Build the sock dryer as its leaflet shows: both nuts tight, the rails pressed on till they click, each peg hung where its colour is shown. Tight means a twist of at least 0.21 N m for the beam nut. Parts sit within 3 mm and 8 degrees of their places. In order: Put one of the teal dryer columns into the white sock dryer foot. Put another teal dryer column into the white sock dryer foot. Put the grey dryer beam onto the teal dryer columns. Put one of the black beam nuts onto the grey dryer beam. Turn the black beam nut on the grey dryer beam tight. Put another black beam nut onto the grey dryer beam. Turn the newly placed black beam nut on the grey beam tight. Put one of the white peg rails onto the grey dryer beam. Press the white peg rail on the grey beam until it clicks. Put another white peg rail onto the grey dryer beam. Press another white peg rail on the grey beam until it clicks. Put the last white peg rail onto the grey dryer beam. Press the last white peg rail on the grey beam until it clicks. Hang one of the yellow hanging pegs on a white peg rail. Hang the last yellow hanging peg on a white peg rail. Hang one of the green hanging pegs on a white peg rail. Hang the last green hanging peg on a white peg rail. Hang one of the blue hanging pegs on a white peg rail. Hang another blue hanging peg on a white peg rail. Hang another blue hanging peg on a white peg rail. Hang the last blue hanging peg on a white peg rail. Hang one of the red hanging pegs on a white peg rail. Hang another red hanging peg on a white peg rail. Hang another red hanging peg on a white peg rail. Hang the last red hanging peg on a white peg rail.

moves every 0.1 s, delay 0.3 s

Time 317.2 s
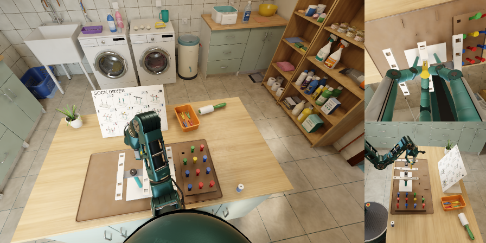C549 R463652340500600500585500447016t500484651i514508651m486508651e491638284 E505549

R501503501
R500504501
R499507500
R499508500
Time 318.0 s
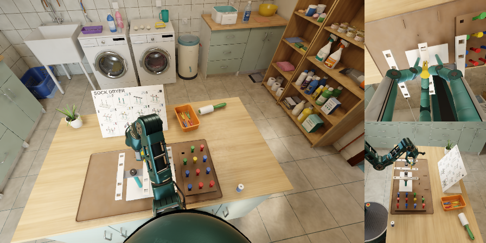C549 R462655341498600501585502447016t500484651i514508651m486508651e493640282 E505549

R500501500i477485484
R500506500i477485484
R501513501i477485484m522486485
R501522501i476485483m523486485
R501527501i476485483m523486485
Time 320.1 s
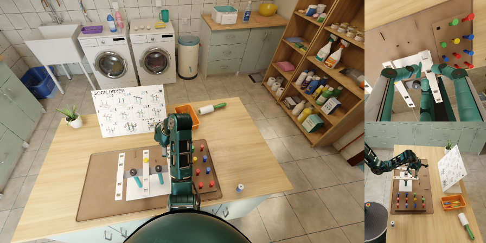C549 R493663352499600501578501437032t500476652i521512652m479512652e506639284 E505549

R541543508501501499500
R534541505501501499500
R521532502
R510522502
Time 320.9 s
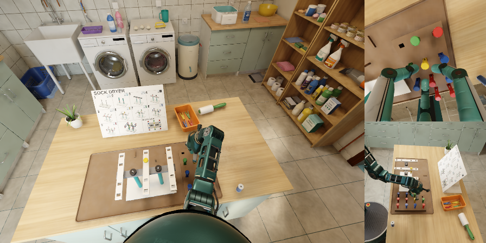C549 R521690359500600500575500434032t500475652i521512653m479512653e516639284 E505549

R500507499
R499513499
R498516499
R498515500t500502500i497498500m503498500
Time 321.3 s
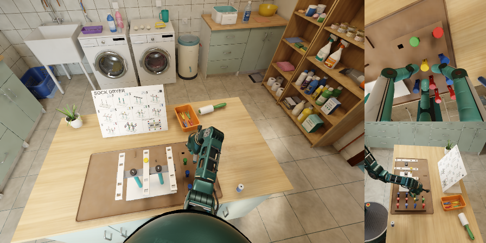C549 R522691359500600501575500434032t500475652i521512653m479512653e516639284 E505549

R499511500t500507500i495497500m505497500
R500505500t500509501
Rt500504501i495497500m505497500
Rt500504500i496497500m505497500
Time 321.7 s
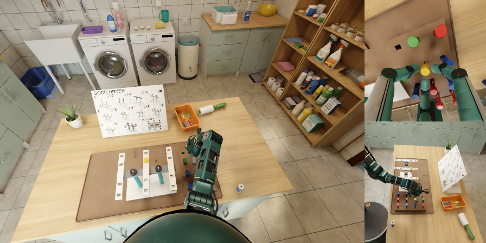C549 R521697359500600500575500434032t500476652i521512653m479512653e516639283 E505549

R500493500t500507496i490494495m510494495
R499485499t500515492i482489489m518489489
R498473500500501500500t500515492i481489488m519489488
R495463499499502500500t500512494i483490490m516490490
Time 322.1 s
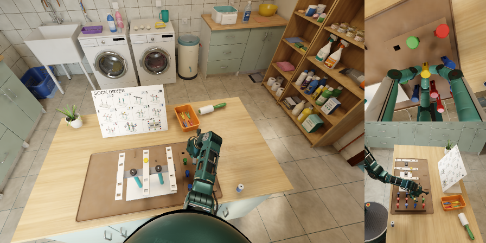C549 R521698359500600501575500434019t500483653i516509653m484509653e516639283 E505549

R487452499500504500500i484491490
R479447498500506500500
R473446496499508500500
R469448496499509500500
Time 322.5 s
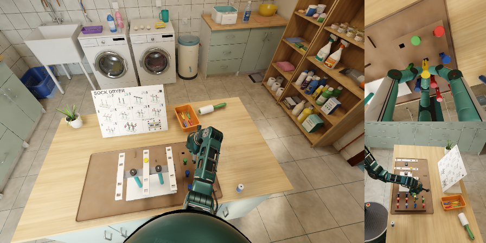C549 R520686358500600500574500433016t500485652i514508652m485509652e515639284 E505549

R465450493499508500500
R461454490500506500500t500512494i483490490m517490490
R456464484
R452474478
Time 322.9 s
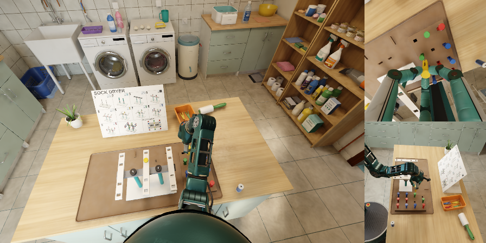C549 R508663357500600501566500425016t500485652i515508652m485508652e510638287 E505549

R450484471499498500500
R450491464499496500500
R456498457499496501500
R464502454499496501500
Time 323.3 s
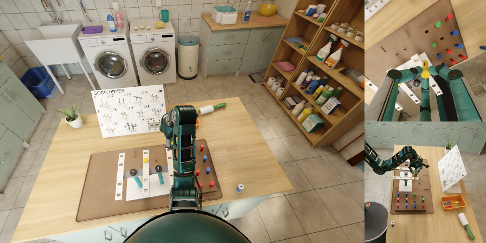C549 R489649349501600501563500422016t500485652i514508652m485508652e501638287 E505549

R470506453499495500500
R475508456500494500500
R483509467500494500500
R491509481499494501500
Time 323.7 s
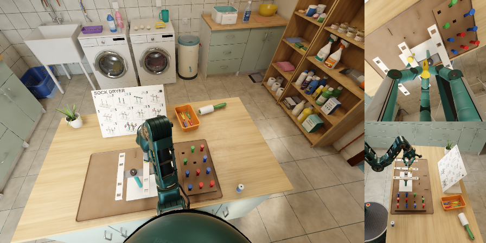C549 R472648331500600501568500426016t500485652i514508652m485508652e494643276 E505549

R496506492499496501500
hold
hold
hold
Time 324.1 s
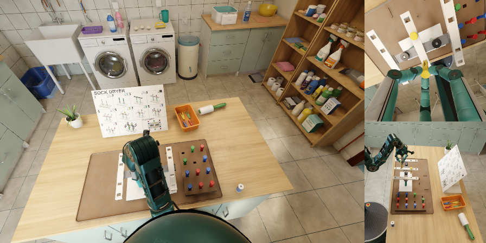C549 R465652319500600501574500432016t500485652i514508652m485508652e494646269 E505549

R501500501498501500500
R501501501497501500500
R501502500497501500500
R501503500
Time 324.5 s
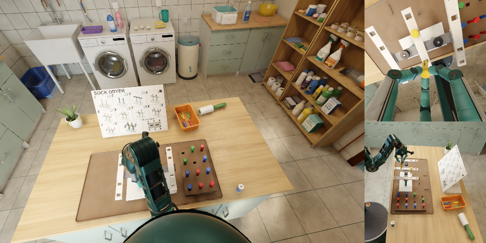C549 R465652319500600500574500433016t500485652i514508652m485508652e494646268 E505549

R501505500i483489490m517489489
R501507499i484489490m517489489
R501505499i484489490m517489489
Ri483489490m517489489
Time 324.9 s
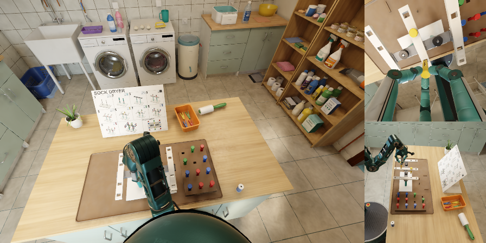C549 R466653319500600497573498432016t500485652i514508652m485508652e494645269 E505549

Ri483489489m517489489
Ri483489489m517489489
R500501500i483489489m517489489
R500505500i483488489m517489489
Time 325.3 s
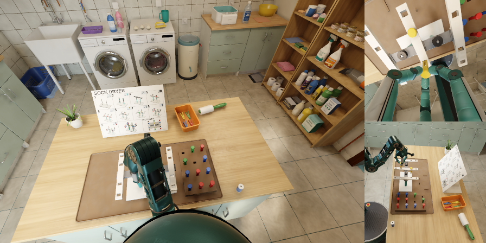C549 R466655319500600497573498432016t500485652i514508652m485508652e495646268 E505549

R501511500i483488489m517488489
R501521500i483488489m518488489
R502528500i483488489m518488489
R501525500i483488489m518488489
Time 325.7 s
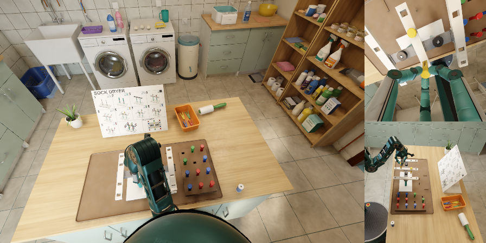C549 R466657319500600497573498432016t500485652i514508652m485508652e495646266 E505549

R500517500t500510495i487491492m514491492
R500509500t500503499i495497498m505497498
R500502500t500499500i501500500m499500500
R500493500t500499500i501501500
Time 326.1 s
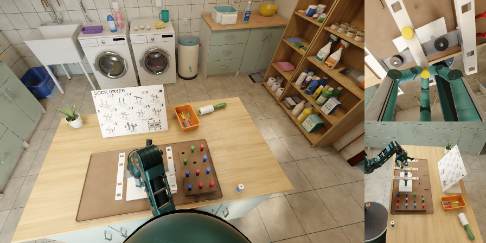C549 R466666319500600496573498432016t500485652i514508652m485508652e498648261 E505549

R500484502t500501500i499500500
R506475513501501500500t500500499i500500499
R514471526501502500500t500497499i502501499m497501499
R526479538501503500500t500492500i506503500m495503500
